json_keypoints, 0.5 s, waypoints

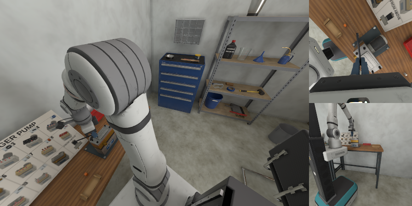R 435 44 997, 0 -1 -100, 97 -23 0, 4. Base. Head -51 40. Camera -23 84 1496, 48 -59 -64, -77 -63 0
{"arm": {"points": [434.8, 44.6, 1116.9, 423.4, 46.5, 996.9, 446.9, 40.8, 997.0]}, "base": [0.0, 0.0, 0.000], "head": [-0.886, 0.701]}

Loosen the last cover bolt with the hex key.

{"arm": {"points": [421.8, 60.0, 1116.5, 412.1, 61.0, 996.5, 432.0, 57.4, 996.5]}, "base": [-0.1, 0.0, 0.000]}
